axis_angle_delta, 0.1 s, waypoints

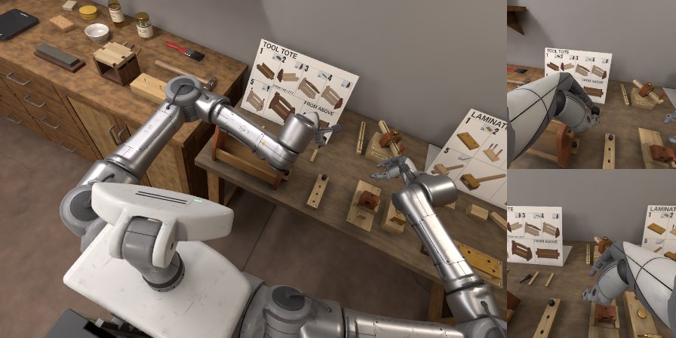R 660 -371 1059, 10 55 -83, 98 -19 0, 18, tips 15 27 134, 17 75 136, 6 47 80, -11 43 71. L 617 -162 1138, 27 -50 -83, -88 -48 0, 4, tips 16 -37 134, 17 -65 135, 7 -48 68, -11 -46 60. Base. Camera -10 -150 1815, 52 16 -84, 43 -90 10

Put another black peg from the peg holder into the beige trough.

right position: -0.1 0.0 0.0; rotation: -0.14 -0.10 0.99 0.5; gripper: 1.8; thumb: 0.0 0.1 0.0; index: -0.2 0.0 0.0; middle: 0.0 0.1 0.0; ring: 0.0 0.1 0.0
left position: -0.2 7.6 -0.2; rotation: 0.04 0.07 -1.00 1.8; gripper: 0.0; thumb: 0.1 -1.1 -0.4; index: 0.1 1.1 -0.3; middle: 0.0 0.0 0.0; ring: 0.0 0.2 0.1
base: -0.1 0.0 0.0
